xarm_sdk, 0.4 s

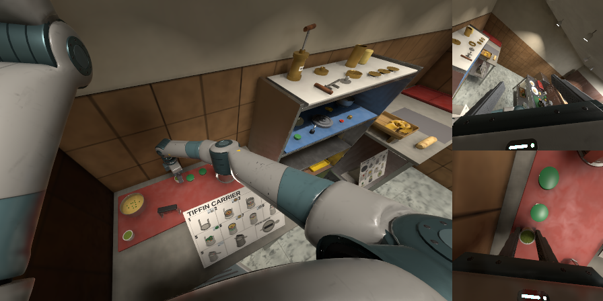R 658 125 40, 0 -1 -100, -93 -38 1, 41. L 342 -85 991, -23 -94 -24, -63 -4 77, 128. Head -15 48. Camera 134 -19 807, 64 -17 -74, -26 -97 0
right.set_servo_cartesian([658.5, 124.8, 39.7, 179.6, -0.3, -67.8])
right.set_gripper_position(271)
left.set_servo_cartesian([341.9, -84.5, 990.5, 107.4, -35.7, -24.2])
left.set_gripper_position(850)
head.move(-15.0, 47.9)

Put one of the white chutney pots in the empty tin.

right.set_servo_cartesian([655.0, 108.3, 102.1, 179.9, -0.1, -67.0])
right.set_gripper_position(246)
left.set_servo_cartesian([342.0, -85.7, 990.4, 107.6, -35.7, -24.3])
